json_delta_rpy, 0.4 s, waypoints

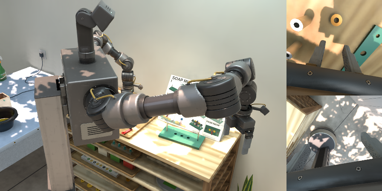R 532 -353 373, 0 0 -100, 0 -100 0, 110. L 357 557 56, 0 0 -100, -57 -82 0, 38. Base. Camera -67 -1075 1029, 27 84 -47, 95 -30 2

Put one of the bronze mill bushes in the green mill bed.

{"right": {"position": {"x": 0.4, "y": -0.6, "z": -0.4}}, "left": {"position": {"x": 37.8, "y": -19.9, "z": 10.4}, "rotation": {"roll": -0.1, "pitch": -0.1, "yaw": -4.5}}, "base": {"forward": 0.3, "left": 0.0, "turn_left": 0.0}}
